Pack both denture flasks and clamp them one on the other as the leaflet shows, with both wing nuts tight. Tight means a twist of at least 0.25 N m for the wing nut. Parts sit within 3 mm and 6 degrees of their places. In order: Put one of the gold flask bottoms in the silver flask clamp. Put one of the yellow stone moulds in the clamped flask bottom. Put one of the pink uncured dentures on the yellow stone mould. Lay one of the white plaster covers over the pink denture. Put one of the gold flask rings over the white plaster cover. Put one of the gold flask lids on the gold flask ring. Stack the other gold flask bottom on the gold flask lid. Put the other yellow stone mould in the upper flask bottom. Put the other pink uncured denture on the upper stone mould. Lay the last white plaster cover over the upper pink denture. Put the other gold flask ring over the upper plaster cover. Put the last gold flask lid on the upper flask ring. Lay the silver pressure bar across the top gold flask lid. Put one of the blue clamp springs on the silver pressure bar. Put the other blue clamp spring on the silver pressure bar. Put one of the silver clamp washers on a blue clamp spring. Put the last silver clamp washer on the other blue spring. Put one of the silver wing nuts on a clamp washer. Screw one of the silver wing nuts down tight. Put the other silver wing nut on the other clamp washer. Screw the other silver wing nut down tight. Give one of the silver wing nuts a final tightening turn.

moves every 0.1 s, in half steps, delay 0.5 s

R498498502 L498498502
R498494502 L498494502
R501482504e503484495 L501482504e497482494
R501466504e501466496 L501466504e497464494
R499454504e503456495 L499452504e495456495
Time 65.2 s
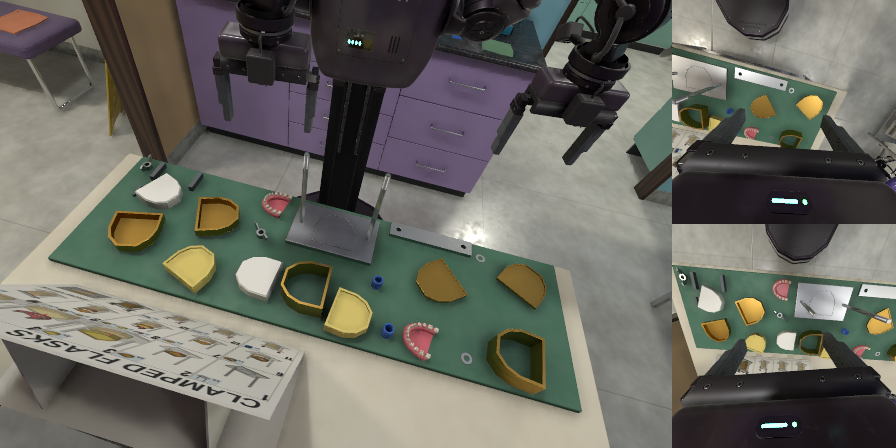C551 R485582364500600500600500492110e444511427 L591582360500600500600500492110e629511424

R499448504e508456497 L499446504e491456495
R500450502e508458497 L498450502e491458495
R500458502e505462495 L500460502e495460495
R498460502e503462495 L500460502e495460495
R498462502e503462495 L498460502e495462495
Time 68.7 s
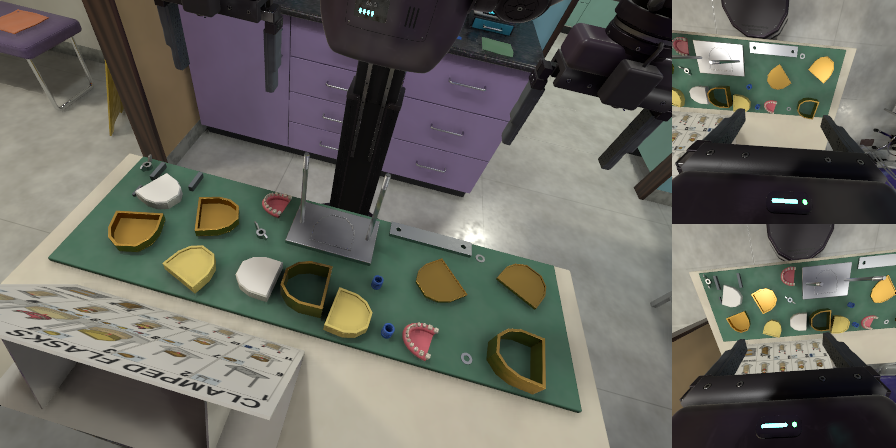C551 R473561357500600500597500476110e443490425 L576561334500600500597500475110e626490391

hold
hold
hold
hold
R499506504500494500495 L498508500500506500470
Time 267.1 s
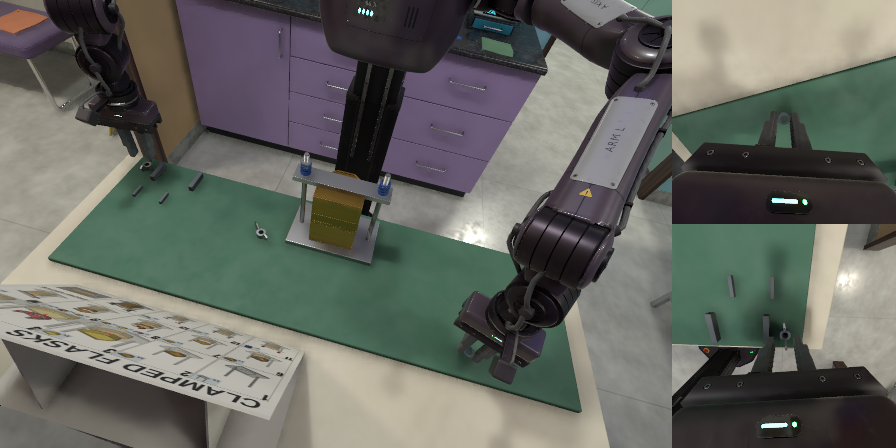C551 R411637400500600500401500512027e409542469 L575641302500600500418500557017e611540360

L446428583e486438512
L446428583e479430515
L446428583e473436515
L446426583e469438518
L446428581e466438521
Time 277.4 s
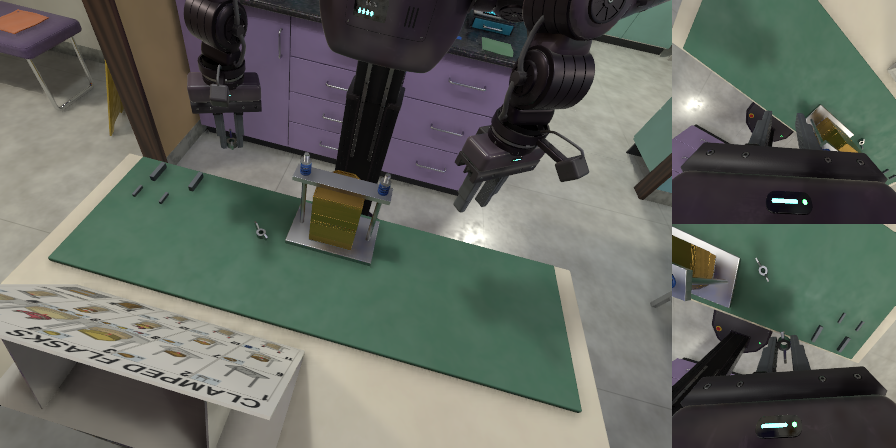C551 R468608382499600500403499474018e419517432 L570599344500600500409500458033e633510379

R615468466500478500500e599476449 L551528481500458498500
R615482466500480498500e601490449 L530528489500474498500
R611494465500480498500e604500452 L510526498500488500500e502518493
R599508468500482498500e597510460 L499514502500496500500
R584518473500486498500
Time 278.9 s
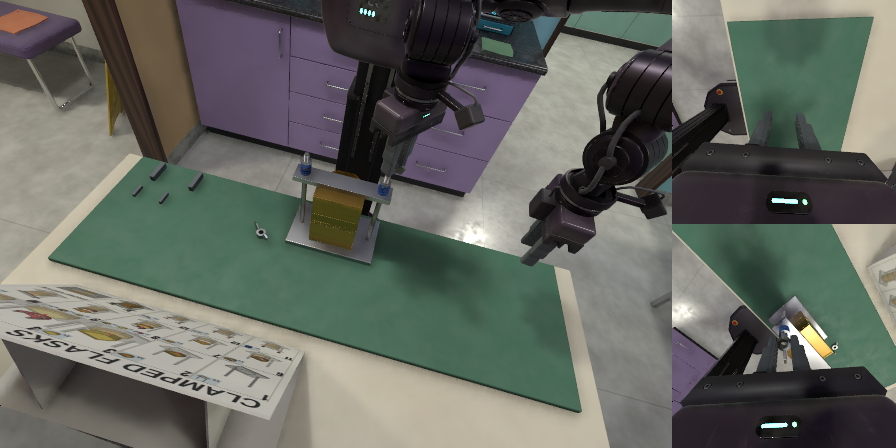C551 R536595358500600500423500436018e476501398 L597612333500600500465500406033e646522384

hold
hold
R495498503 L497498503
L495498503
hold
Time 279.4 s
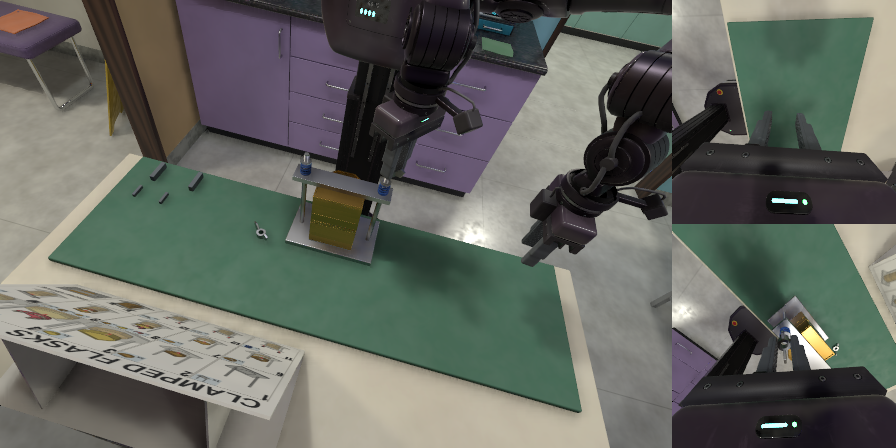C551 R536596358500600500423500436018e476502398 L597613333500600500465500406033e646523385

hold
hold
hold
R497502505
R497504505
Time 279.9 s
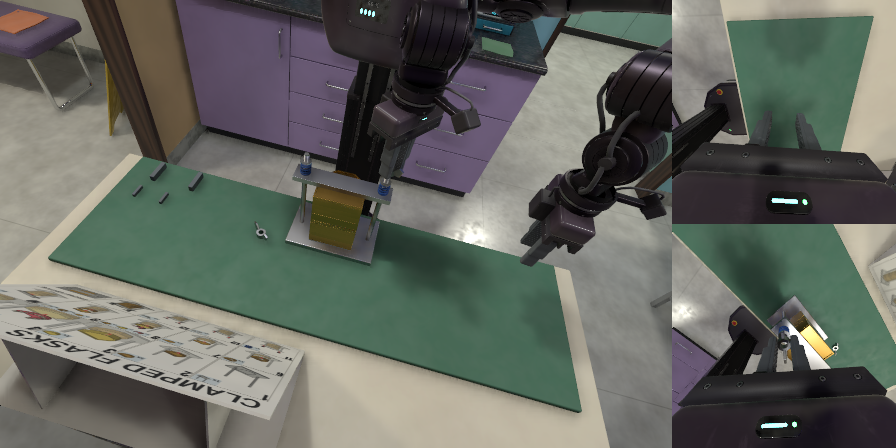C551 R536596358500600500423500436018e475502398 L597612333500600500465500406033e646522384

R497504505
R497506505
R499508502
R499508502
R499508502
R497508503
R497508503
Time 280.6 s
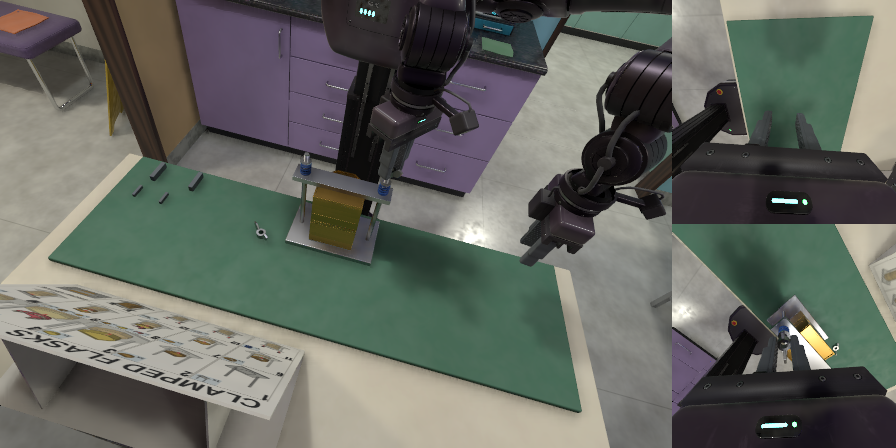C551 R536597359500600500423500436018e475502398 L597612333500600500465500406033e646522384

R499506502
R499498502
hold
hold
hold
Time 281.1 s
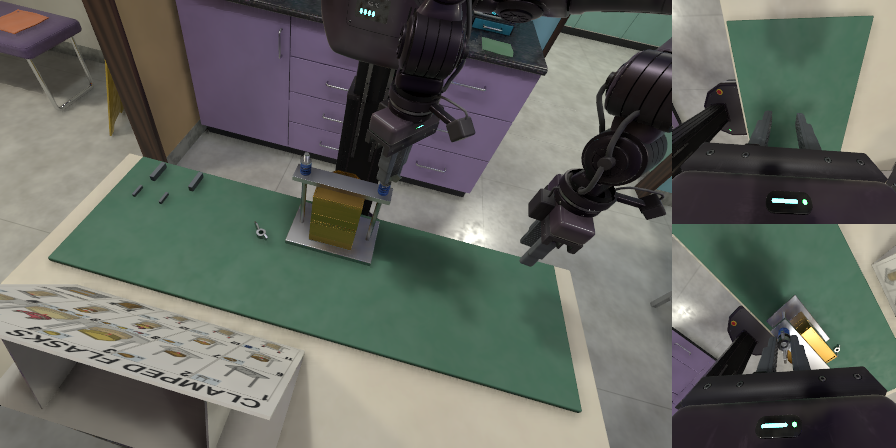C551 R535600359500600500423500436018e475504397 L597612333500600500465500406033e646522384

hold
R499498502500508500500
R499498502500544500500
R499498502500584500500
R499498502500600500500
R499498502500604500500e498514492
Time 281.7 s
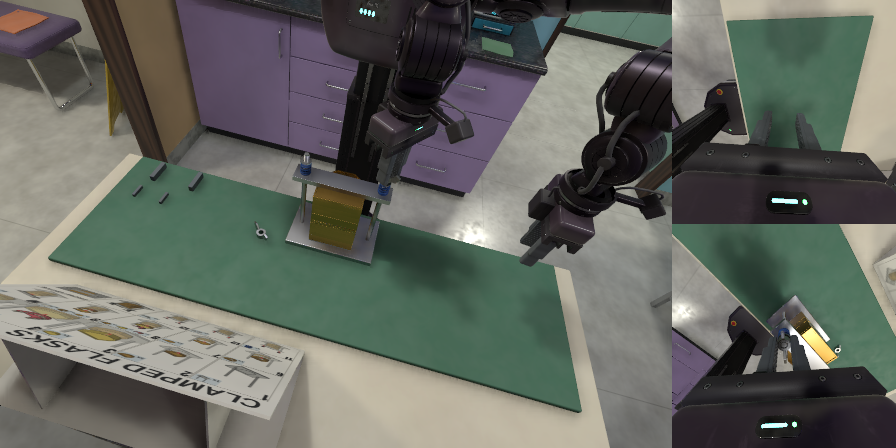C551 R536600359500600500423500436018e475504397 L597612333500600500465500406033e646522384

R499498502500604500500e501504498
R499498502500604500500e504496501
R499498502500604500500
R499498502500602500500e504502499
R499498502500604500500e505496503
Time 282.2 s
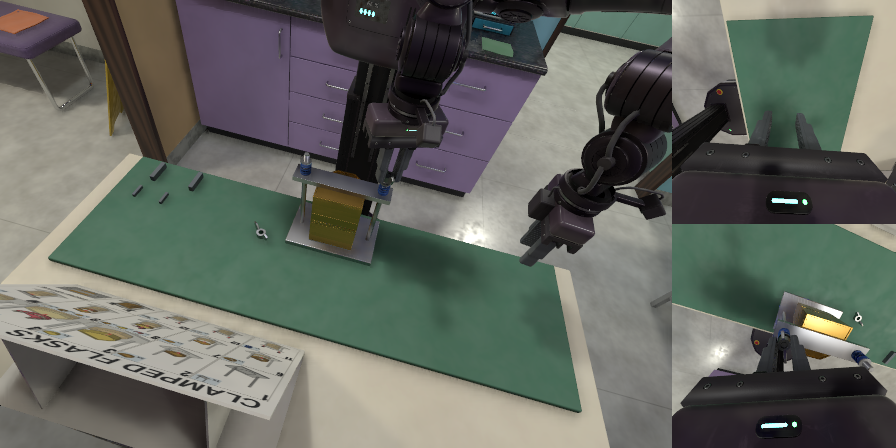C551 R536600359500600500400500494018e473508395 L597612333500600500465500406033e646522384

R499498502500604500500e506498501
R499498502500604500500e503504497
R499496502500604500500e506502499
R499496502500604500500e506498501
R499496502500604500500e506500499
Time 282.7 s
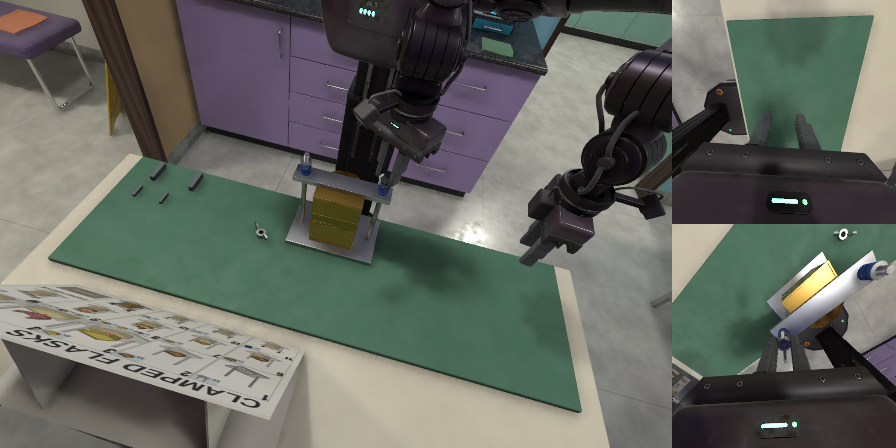C551 R536600359500600500441500581018e473509394 L597613333500600500465500406033e646522384

R499496502500604500500e504500499
R499496502500596500500e503502497
R499496502500560500500
hold
hold
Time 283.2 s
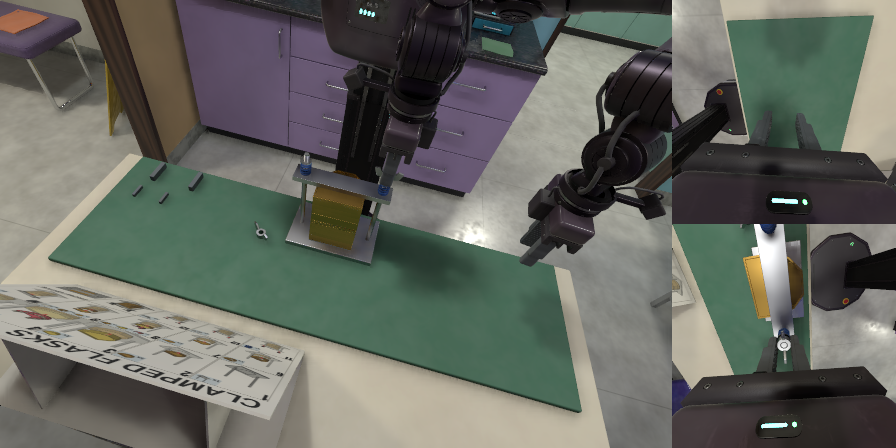C551 R536600359500600500537500593018e473508395 L597612333500600500465500406033e646523384

hold
R499498502
hold
hold
hold
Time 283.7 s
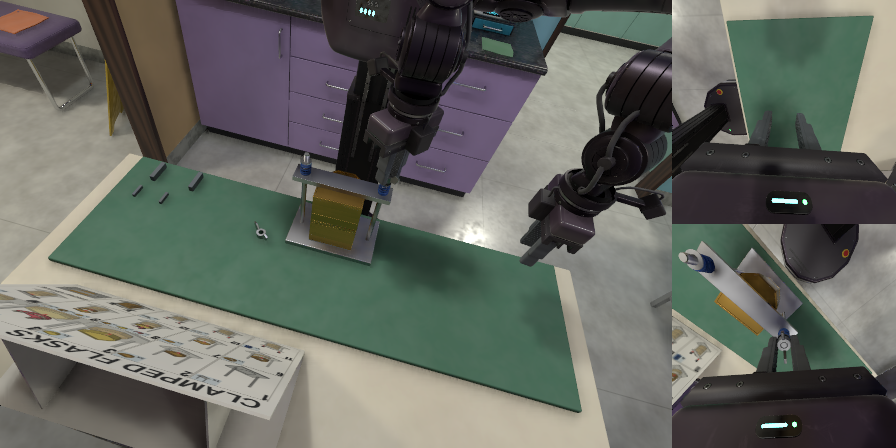C551 R536600359500600500581500559018e473509394 L597612333500600500465500406033e646522384

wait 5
Re498516492
Re495528487
R499498502500500500537e495530487
Re498524490
R499496502
hold
hold
hold
hold
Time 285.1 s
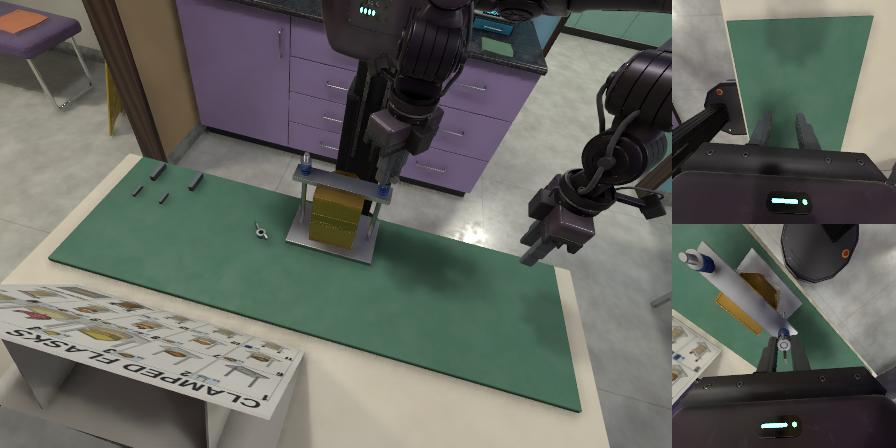C551 R536600359500600500581500559018e472514392 L597612333500600500465500406033e646522384

hold
R499498502
R496494499
R491488496
R486486495
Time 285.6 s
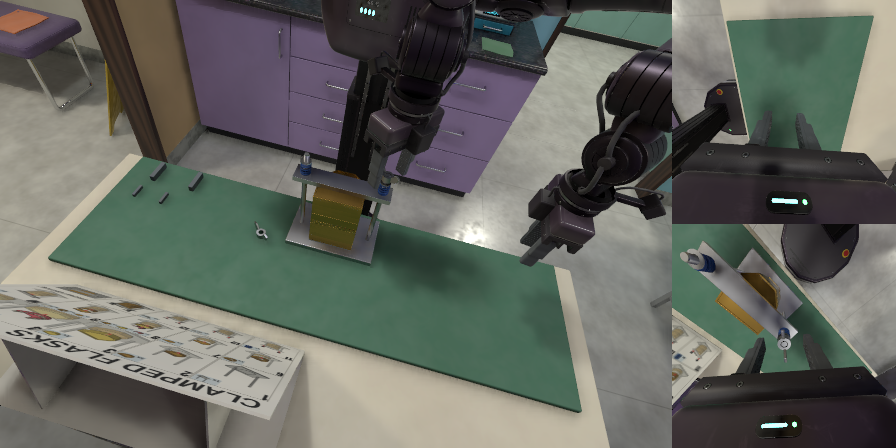C551 R536600358500600500581500559055e471515392 L597612333500600500465500406033e646522384

R488488493500498500500
R503492485500486500500
R517496475498470499500
R510500456498452499500
R493500444500442500500
R474498459500438500500
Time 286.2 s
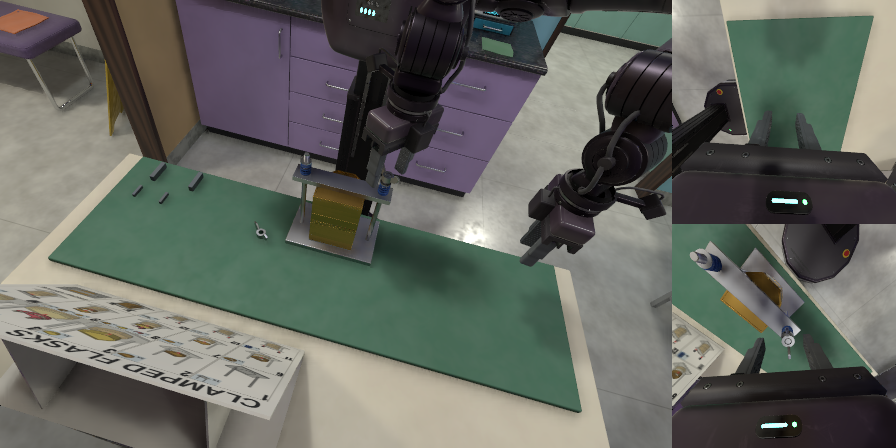C551 R535598357500600500581500559055e471514392 L597612333500600500465500406033e646522384

R457498484498436500500
R461498518498436500500
R476498545498436499500
R508498560500436500500
R541498558500434500500e524480506
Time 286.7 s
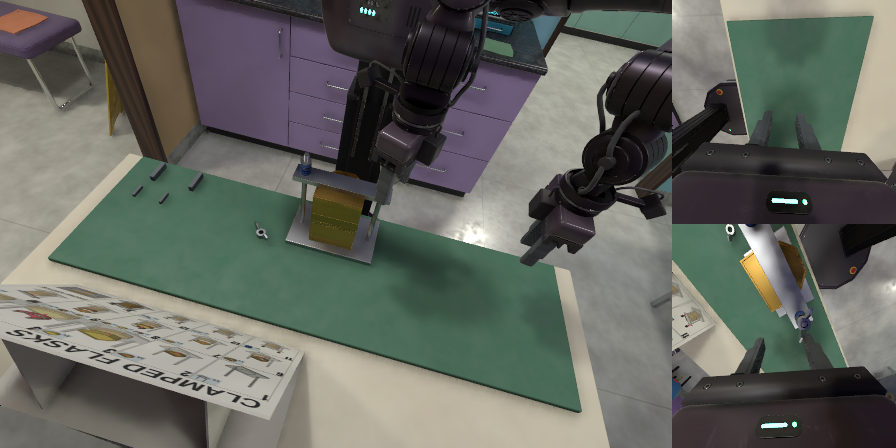C551 R536597348500600500556500583055e477512392 L597612333500600500465500406033e646522384

R565500540500434500500
R576500516502436500500
R569500489502438500500
R547500466500438500500
R516498457500436498500
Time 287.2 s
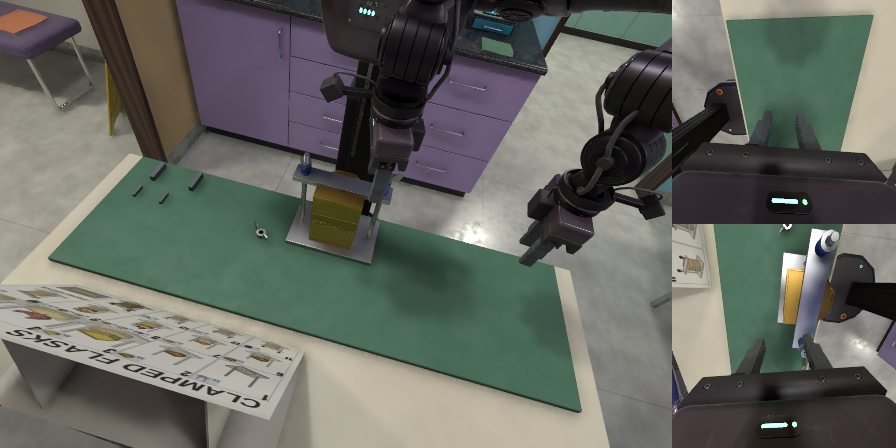C551 R530597352501600499498501600054e471508395 L596612333500600500465500406033e646522384

R484498461500436498500
R459500485498436499500e493480512
R448498513498436499500
R454498548500436500500
R469498569500436500500
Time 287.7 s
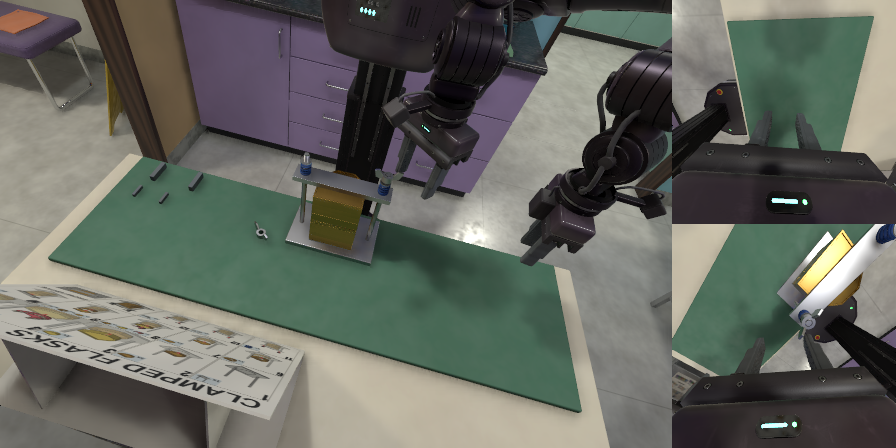C551 R547598353500600501440500580055e487505395 L597612334500600500465500406033e646522384

R497500579500436500500
R525500576500436502500
R545498551500436502500
R553498522500438500500e552490510
R543498492500438498500e554492511
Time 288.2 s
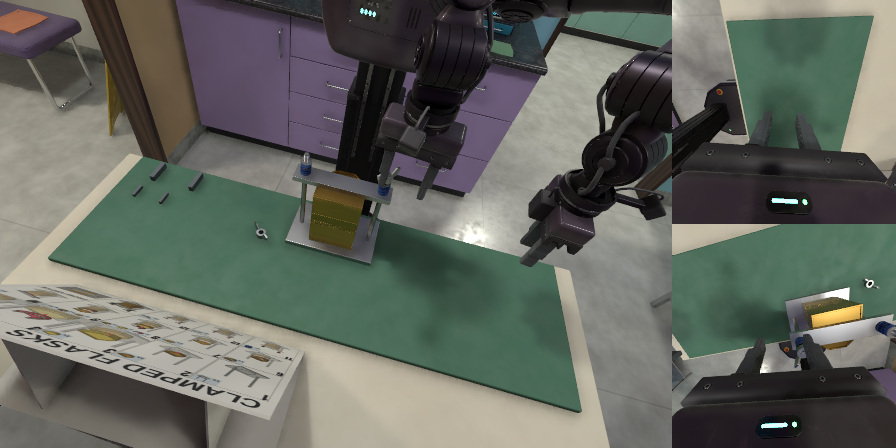C551 R539598352501600501405501530054e483499400 L597613333500600500465500406033e646522384

R522500470500436500500e537506499
R489498462500436500500e508510492
R455500466500438500500
R431500486500436498500
R422498511500436498500
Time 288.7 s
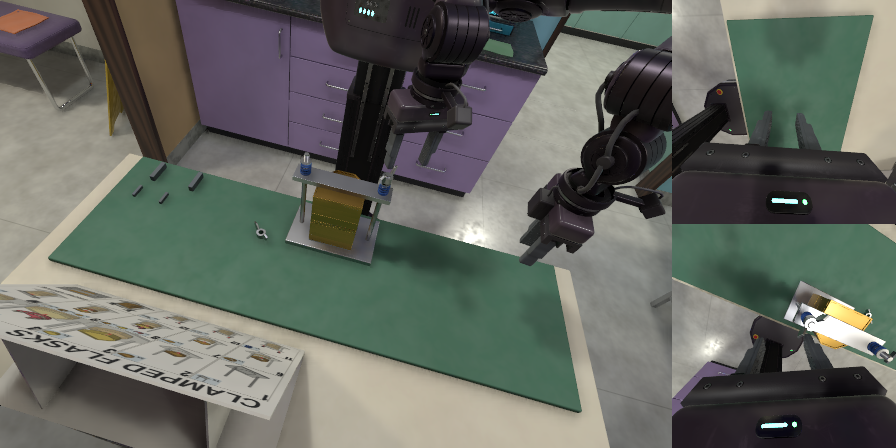C551 R546598367500600500405500469055e487493404 L596612333500600500465500406033e646522384

R433498539500436500500
R455498560500436500500
R485498563500436502500
R513498554500438502500
R534498529500438500500e536490514
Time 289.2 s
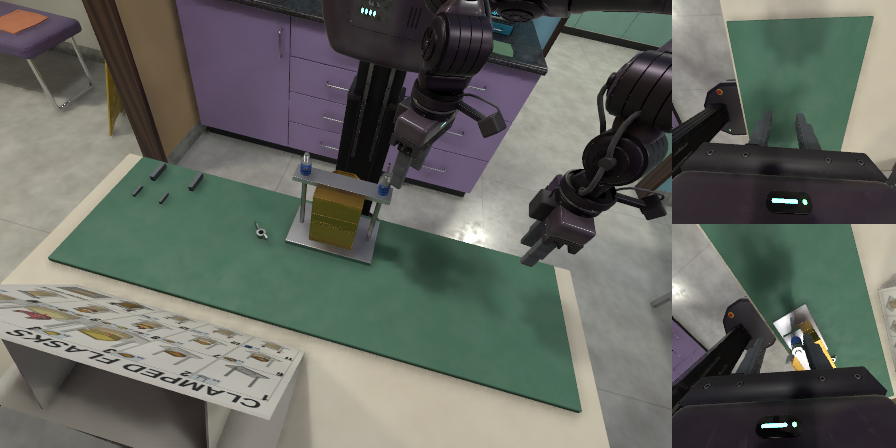C551 R541598359500600501441500419054e488491406 L597613333500600500465500406033e646522384

R539498499500436500500e540504496
R529500466500436500500e524522473
R509500442500436500500e507532461
R475500438501436498500e491526471
R448500447500438498500e477516483
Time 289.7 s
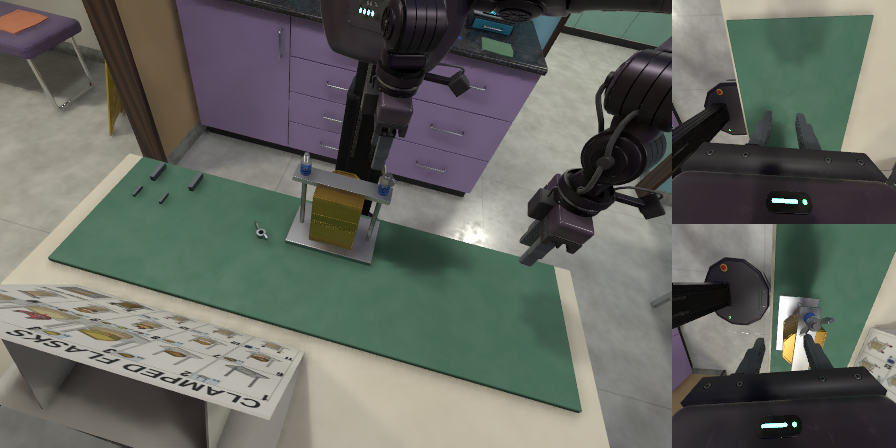C551 R532598371499600500499500400055e483483415 L596612333500600500465500406033e646522384

R450498473498452500500e480506493
R466498496498468500500
R483498506500482500500
hold
hold
